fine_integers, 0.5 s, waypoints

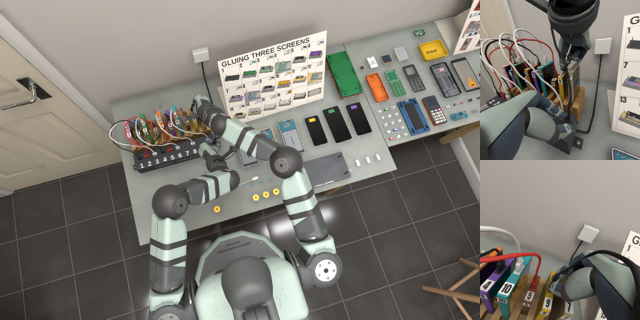R 694 14 164, 10 44 -89, 96 -28 -2, 0, tips 12 31 104, 14 46 105, 6 38 52, -8 36 47. L 568 -32 111, 49 -44 -75, -67 -74 0, 4, tips 12 -28 105, 13 -51 106, 6 -38 53, -8 -36 47. Base. Camera 185 6 1253, 25 -10 -96, -28 -96 2
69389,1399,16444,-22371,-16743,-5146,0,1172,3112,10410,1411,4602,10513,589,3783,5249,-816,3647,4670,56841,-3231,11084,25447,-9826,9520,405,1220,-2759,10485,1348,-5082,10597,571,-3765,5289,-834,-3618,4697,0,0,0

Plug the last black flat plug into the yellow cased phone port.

69315,1326,16060,-22395,-16761,-5107,0,1271,5009,9711,1711,2799,9613,586,3788,5244,-814,3651,4663,56884,-3247,11054,25454,-9830,9510,0,1325,-3854,10182,1500,-3968,10248,566,-3719,5313,-832,-3602,4714,2,-7,3
